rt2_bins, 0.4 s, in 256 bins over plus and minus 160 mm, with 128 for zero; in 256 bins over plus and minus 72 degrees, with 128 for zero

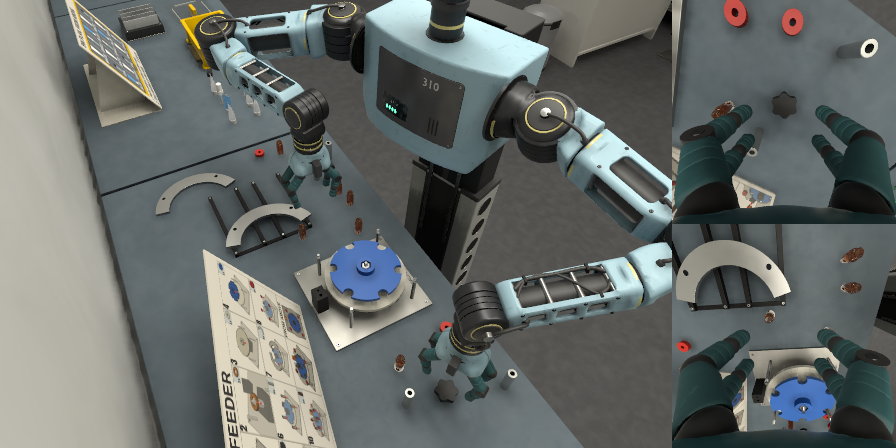R 281 -133 1003, 1 -1 -100, -94 34 -1, 69, tips 18 -43 131, 19 43 131, -19 43 131, -19 -43 131. L 371 338 942, 0 0 -100, -17 99 0, 65, tips 19 41 131, 19 -41 131, -19 -42 131, -19 41 131. Base. Camera 749 446 1753, -45 -48 -76, -72 70 -2

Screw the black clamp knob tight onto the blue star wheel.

0 128 128 128 128 128 128 96 128 128 128 128 128 128 128 128 128 128 128 128 129 128 113 128 128 129 125 128 126 128 128 131 128 128 131 128 128 126 128 128 128 128
